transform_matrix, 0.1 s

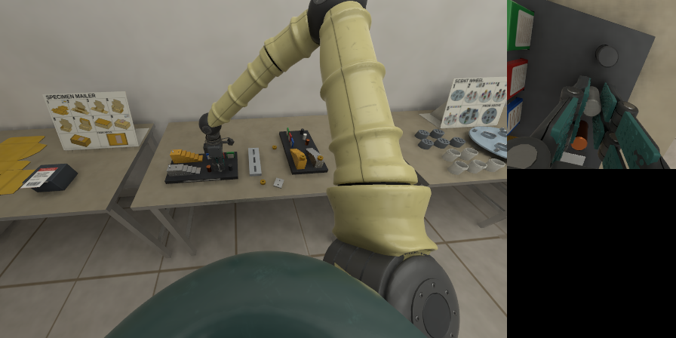R 708 -160 57, 0 0 -100, -92 39 0, 16. Base. Head -28 47. Camera 121 -38 653, 60 -32 -73, -47 -88 0
matrix: -0.392 -0.920 -0.002 0.708 -0.920 0.392 0.000 -0.160 0.001 0.002 -1.000 0.057; gripper: 0.016
base: 0.000 0.000 0.000
head: -0.488 0.824

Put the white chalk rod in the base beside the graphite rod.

matrix: -0.391 -0.920 -0.003 0.707 -0.920 0.391 -0.001 -0.160 0.002 0.002 -1.000 0.054; gripper: 0.009
head: -0.487 0.824
